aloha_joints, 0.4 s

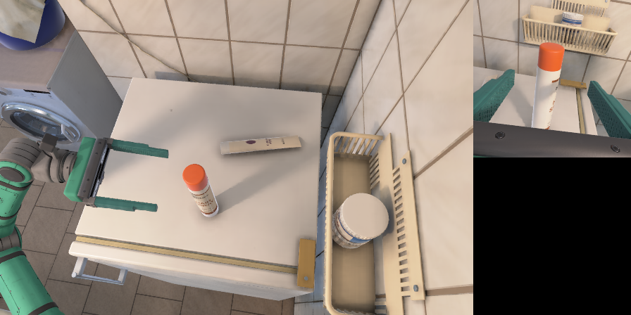R joints -57 85 42 116 -135 -60 -162, 479 -137 1457, 5 -98 -21, -100 -6 0, 111. Camera 268 -372 2056, 42 11 -90, 15 -99 -6
[-0.998, 1.481, 0.727, 2.024, -2.357, -1.054, -2.832, 0.87]

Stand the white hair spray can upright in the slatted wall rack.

[-1.004, 1.458, 0.754, 2.036, -2.338, -1.071, -2.819, 0.86]
